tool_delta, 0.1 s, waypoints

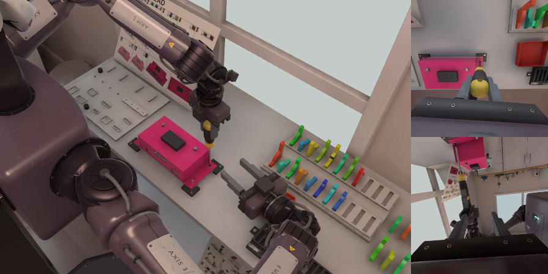R 69 802 553, -62 6 78, -78 -4 -62, 50. L 8 849 718, 0 100 0, 66 0 -75, 31. Base. Camera 1038, 0 77 63, 100 0 0

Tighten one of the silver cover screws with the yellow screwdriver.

R500500500500500501500 L502500502500500582469 B500501500
